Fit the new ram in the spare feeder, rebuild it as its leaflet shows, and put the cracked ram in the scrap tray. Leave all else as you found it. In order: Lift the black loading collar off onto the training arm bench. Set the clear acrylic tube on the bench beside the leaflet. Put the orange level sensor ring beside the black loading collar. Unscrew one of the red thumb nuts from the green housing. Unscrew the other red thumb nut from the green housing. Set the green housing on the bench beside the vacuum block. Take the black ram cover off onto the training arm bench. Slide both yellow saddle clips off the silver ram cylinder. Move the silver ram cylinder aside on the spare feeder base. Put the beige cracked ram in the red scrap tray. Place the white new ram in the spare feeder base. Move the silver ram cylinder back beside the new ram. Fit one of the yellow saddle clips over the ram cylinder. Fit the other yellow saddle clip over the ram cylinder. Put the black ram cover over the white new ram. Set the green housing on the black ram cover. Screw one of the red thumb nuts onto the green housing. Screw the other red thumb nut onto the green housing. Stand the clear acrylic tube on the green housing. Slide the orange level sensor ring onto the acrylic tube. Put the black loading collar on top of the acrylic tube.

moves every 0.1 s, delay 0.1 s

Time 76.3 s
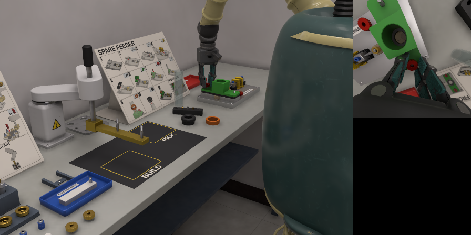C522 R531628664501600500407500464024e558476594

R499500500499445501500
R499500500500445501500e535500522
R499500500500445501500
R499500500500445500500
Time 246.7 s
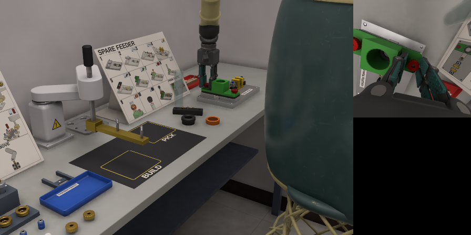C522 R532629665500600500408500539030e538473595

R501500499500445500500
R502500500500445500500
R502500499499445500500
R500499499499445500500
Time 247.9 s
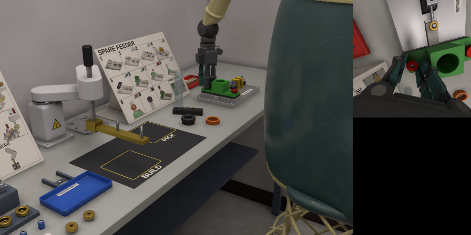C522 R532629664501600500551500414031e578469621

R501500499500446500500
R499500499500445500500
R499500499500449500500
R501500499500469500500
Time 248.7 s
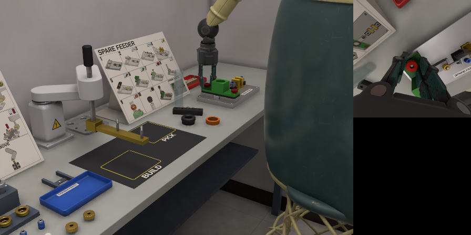C522 R532629664501600500600499509031e599476633

hold
hold
hold
R501499499500505500500
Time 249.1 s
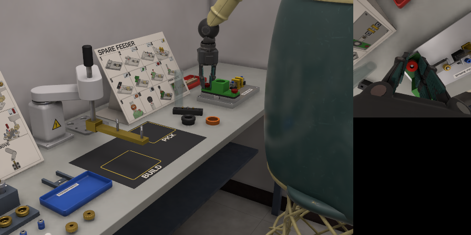C522 R532629664500600501600500509025e599476633

R502500499500524499500
R502500498500545499500
R501500498500555499500
R502500499500557499500
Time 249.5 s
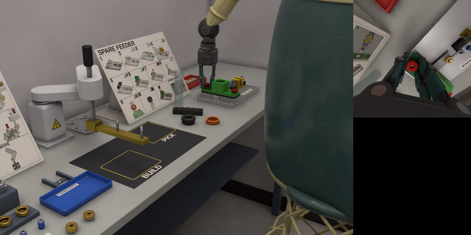C522 R532629664500600500597500476024e593473630

R502500499500557499500
R502500499500557499500
R501500499500557499500
R501499499499557499500
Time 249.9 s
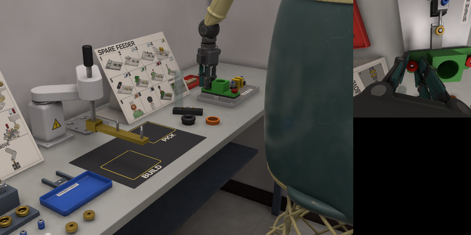C522 R532629664499600500548500412024e579469622

R501499499499557499500e462497478
R502499499499557499500
R501499499500558499500
R501499499499557499500
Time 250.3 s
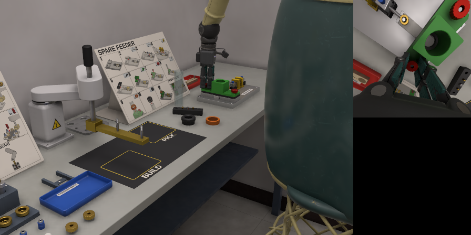C522 R532629664499600500467500406024e565467613

R501499500499557499500
R502499500499557499500
R502499500500557499500
R501499500500557499500
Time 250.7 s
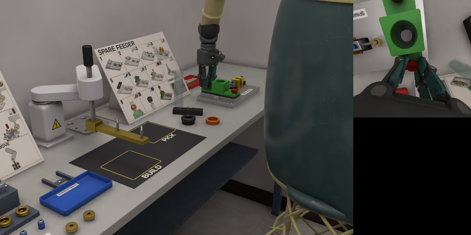C522 R532629664499600499408499461024e552469605

R501499500500557499500
R502499500500557499500
R502499500500557499500e460518472
R502499500500558499500
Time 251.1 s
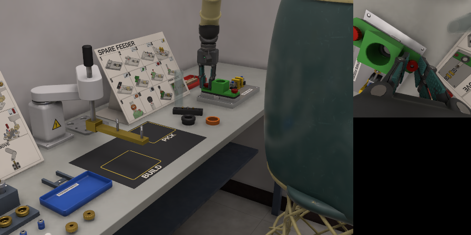C522 R532629664499600499409499542024e539473595

R502499500500557498500
R502499500500557498500
R502499500500557499500
R502499499500557499500e468526476
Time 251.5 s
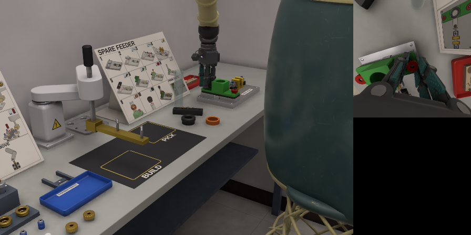C522 R532629664499600500471500596024e524481585

R502499499499557499500
R502499499499553499500
R502499499500534499500
R502500499500513499514
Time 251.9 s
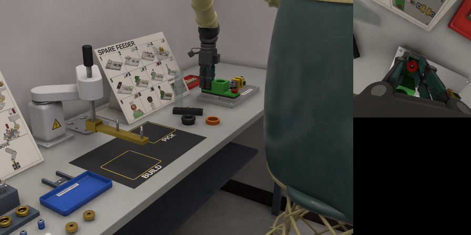C522 R532629664499600500549500587024e514490577

R502500499500503499507
hold
hold
R499499500500497500500
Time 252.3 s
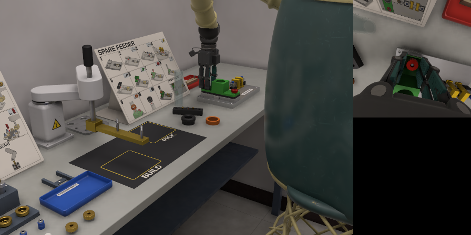C522 R532629664499600500559500581031e513492576

R499499500500477500500e505494504
R500499500500456500500
R500500500500447500500
R500500500500445500500
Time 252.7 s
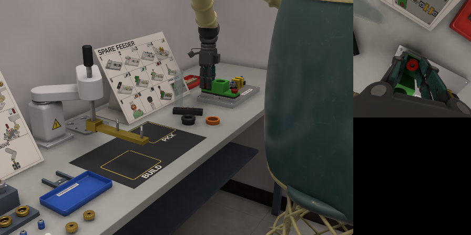C522 R532629664500600500529500596031e516489579

R500499499500444500500e525480517
R501499499500444500500
R502499500500445500500
R502499501500445501500
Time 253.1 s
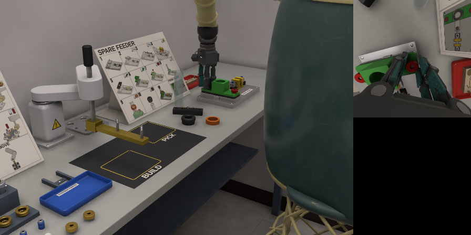C522 R531629664500600500448500585031e526480586

R501499500500445501500
R500499499500445500500
R500500499500445500500
R501500499500444500500e532490522
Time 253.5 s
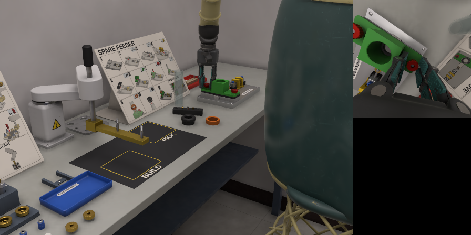C522 R532629664500600500402500519030e541472596

R502500500500445500500
R502500500500445500500
R501500499500445500500
R500499499500445500500
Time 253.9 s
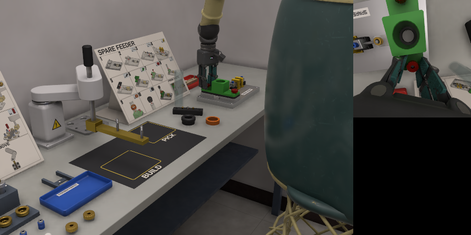C522 R532629664501600500420500440031e554469606

R500499499499445500500
R500499500499445500500e531500519
R500500500500445500500
R500500499500445501500
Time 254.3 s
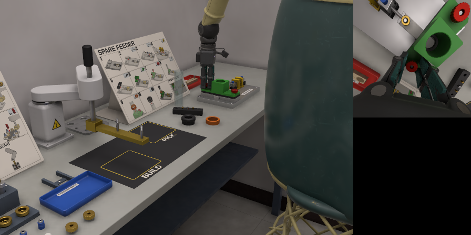C522 R532629664501600500491500400031e568468615

R502500499500445501500
R503500500500445500500
R502501500500445500500
R500501499500445500500e534510519
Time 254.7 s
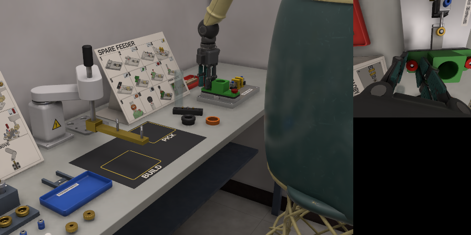C522 R532629664501600500568500427031e581470623

R500499499500445500500
R501499499500449500500
R502500499500469500500
R502501499500489500500
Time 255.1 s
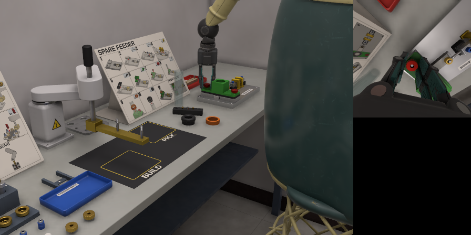C522 R532629664500600501600500499031e596475631

hold
hold
R501500499499501501484
hold
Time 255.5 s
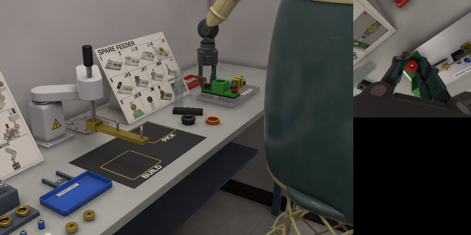C522 R532629664501600501600499509031e598476633

R502500499500501500500
hold
R502500499500505500500
R502500499500524500500
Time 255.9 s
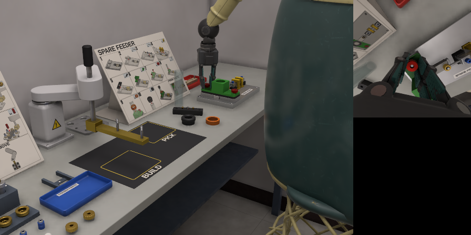C522 R532629664500600500600500509024e599476633

R502500499500545499500
R501500499500555499500
R501500499500557499500
R502500499500557499500
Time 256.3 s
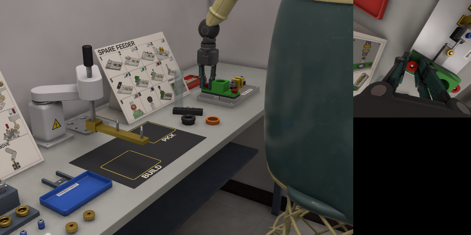C522 R532629664499600500590501457024e590472628

R502500499500557499500e460491478
R502500499499557499500
R501500499499557498500
R501500499499557498500
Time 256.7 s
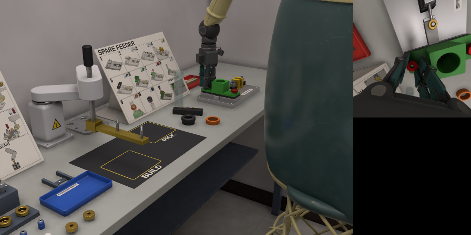C522 R532629664499600500528500404024e575468619

R501499499500557499500
R501499499500557499500
R501499499499557499500
R501499499499557499500e463505476
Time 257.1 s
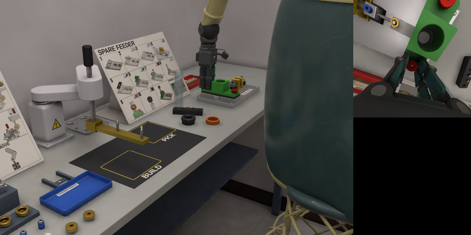C522 R532629664499600500448500415024e562468611

R501499499500557499500
R501499499500557499500
R501499499500557499500
R502499499500556499500
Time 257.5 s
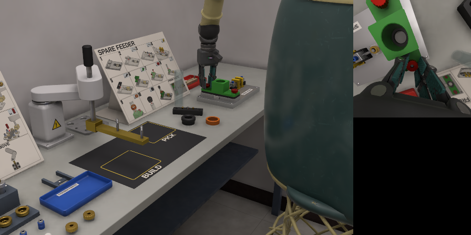C522 R532629664499600500402499482024e548470602

R502499499500556499500
R501499499500557499500
R501499500500557499500e460521473
R501499500500557499500
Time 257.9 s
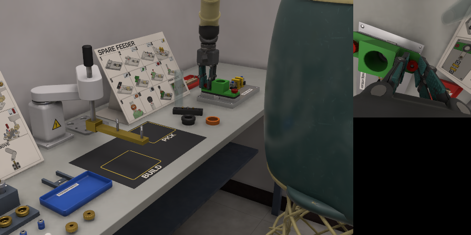C522 R532629664499600500420499560024e534475592

R501499499500558499500
R501499499500558499500
R501499499500558499500e470526477
R501499499500558499500
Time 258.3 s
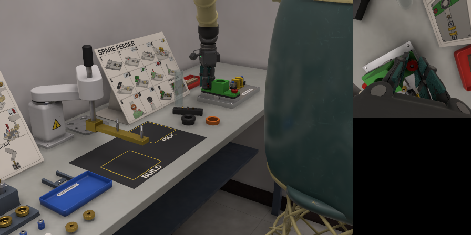C522 R532629664499600500490500599025e521484582

R501499499500555500500e477524482
R501499499500536500500
hold
hold
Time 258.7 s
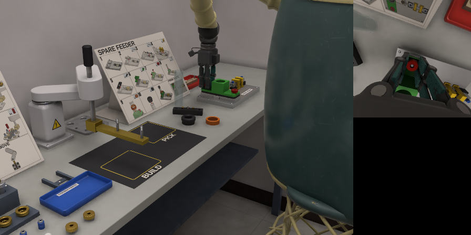C522 R532629664499600500556501583024e512492576

hold
R501500499500524500500
R501500499500546500500
R501500499500554499500e483522486
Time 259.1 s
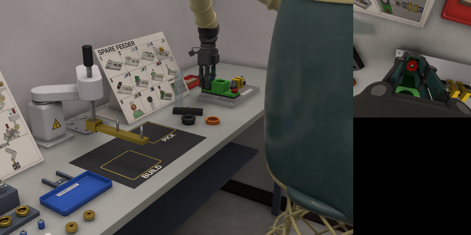C522 R532629664499600500567501574025e511494575

R501500499500555499500
R501500499501555499500e485520487
R501500499500553499500e486520488
R501500499500533500500
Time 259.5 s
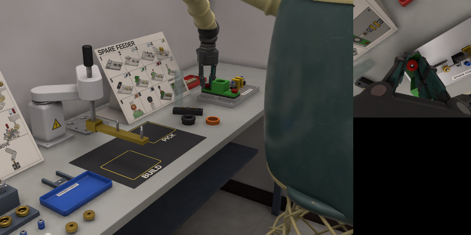C522 R532629664500600500600500505025e505501570

R501500500501513500500
hold
hold
R501500499500501499515
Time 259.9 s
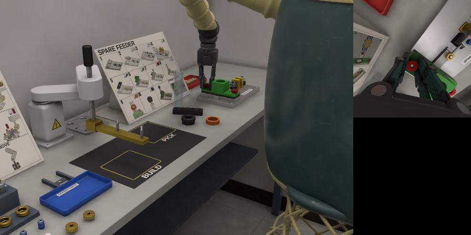C522 R532629664500600500597500477024e503504568

R501500499500501499508
R500499500500501500500
hold
hold
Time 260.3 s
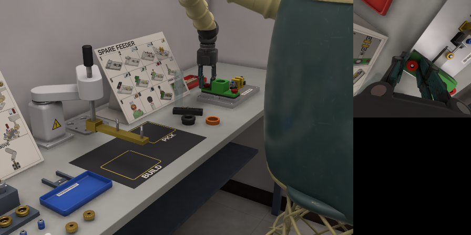C522 R532629664501600500597499476032e503505568

hold
R501494499e498502496
R501483499e495503488
R502468499500498500500e497495485
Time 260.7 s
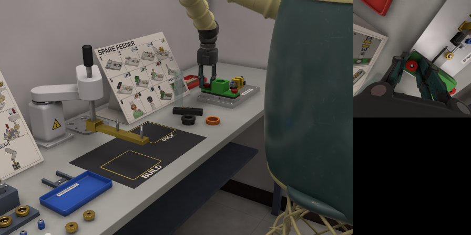C522 R532628664500600500597500476031e502505566

R503453498500495500500e502482483
R507457496500484500503e507474487
R512476492500466500500e511473494
R515492489500455500500e513474500
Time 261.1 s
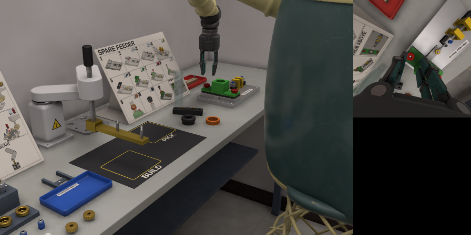C522 R534612663500600501599500487032e504499561

R516498488500451500500e514475503
R517499488500451500500e516475506
R517500488500451500500e518474507
R516500489500451499500e520473508
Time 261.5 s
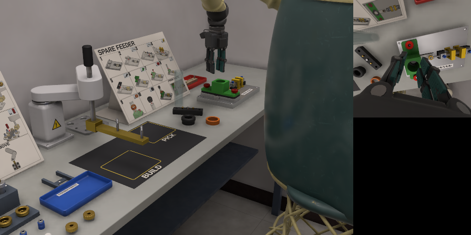C522 R541610659499600501584500554035e510487562

R517499488500450499500e522472509
R518499488499450500500e526471511
R519499487499449500500e530469513
R518500487500448500500e533468513
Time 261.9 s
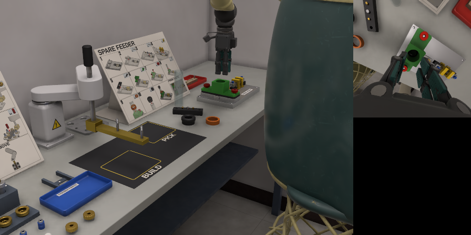C522 R548611654500600500525500597035e520475566

R518500487500448500500
R519503486500448500500
R517510487500452500500
R511528491500468500500
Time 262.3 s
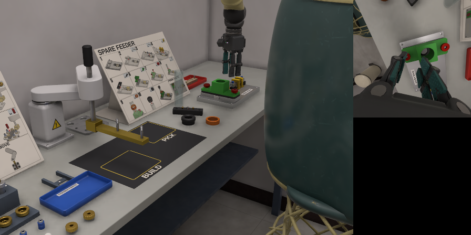C522 R556611648499600500449499586035e537461574

R504542496500485499500
R500539500
R499526501e500515522
R500511499e499508510
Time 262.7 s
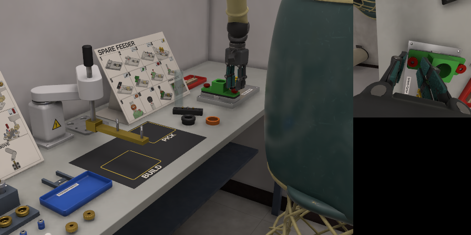C522 R559626646500600500425500566035e545462590

hold
hold
hold
hold
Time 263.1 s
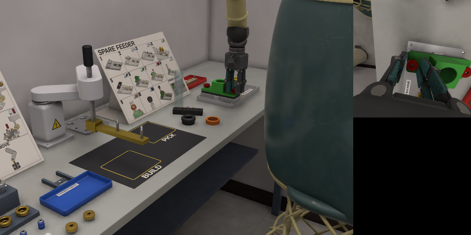C522 R559629646500600500425500567035e545464592

R501499500500500500480
hold
R500500499
hold
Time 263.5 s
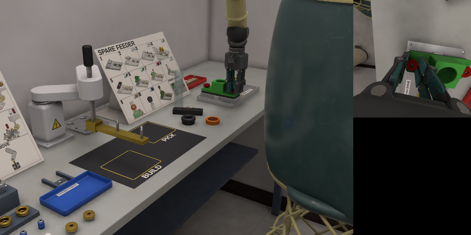C522 R559629646500600500425500566025e545464592

hold
R501500499500514500500
R501500499500537500500
R501499499500552500500
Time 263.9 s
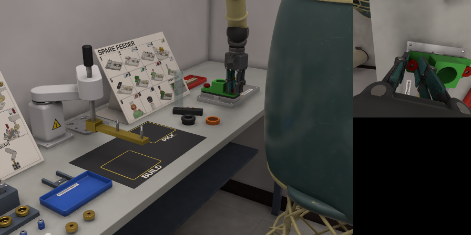C522 R559629646500600500430500572025e544465592

R501499499500558499500e458523476
R501499499500558499500
R501499499500557499500e464525478
R501499499500542500500
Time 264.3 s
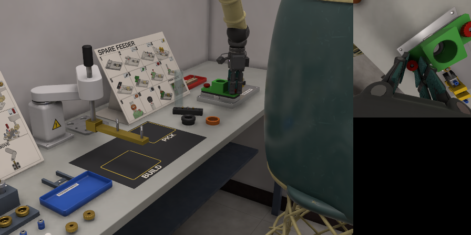C522 R559629646499600500502500600025e530473583

R502499499500521500500
hold
hold
R501499499500501499514
